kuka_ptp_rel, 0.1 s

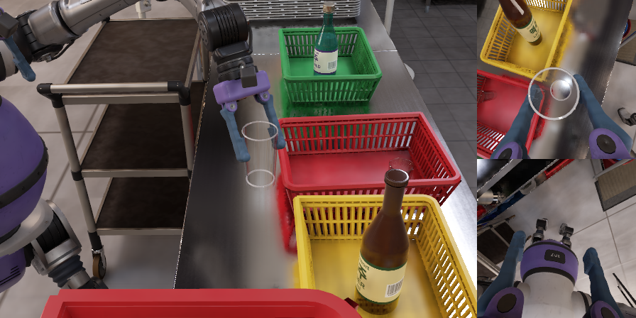R joints 118 1 -73 79 -64 110 -93, 374 49 322, 0 0 -100, 0 -100 0, 100. L joints -55 136 52 75 112 -53 10, 676 349 197, 53 -13 -84, -23 -97 0, 54. Torso joints 205. Camera 1202 -174 699, -61 54 -58, 69 73 -4

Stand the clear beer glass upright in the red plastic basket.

L: PTP_REL {A1 0.43, A2 -1.11, A3 -0.71, A4 -1.40, A5 -0.21, A6 -0.64, A7 0.15}
L: GRIP(44.9)
